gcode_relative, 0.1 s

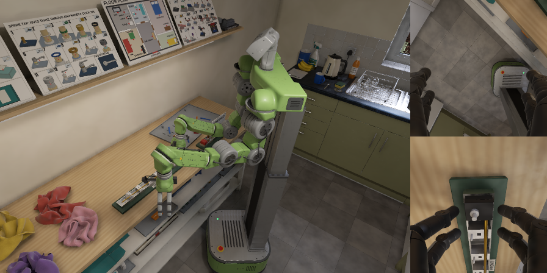R 461 -102 919, 13 16 -98, -77 64 0, 52, tips 18 -34 147, 18 34 147, -18 35 147, -18 -34 146. L 480 422 1146, 0 0 -100, 0 -100 0, 126, tips 18 74 147, 18 -74 147, -18 -74 147, -18 74 147. Base. Camera 390 1189 2068, -6 -80 -60, -100 4 5

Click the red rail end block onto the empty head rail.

T1 G91 G1 X1.2 Y-6.5 Z8.0 A-0.3 B-0.1 C0.8 S52.1
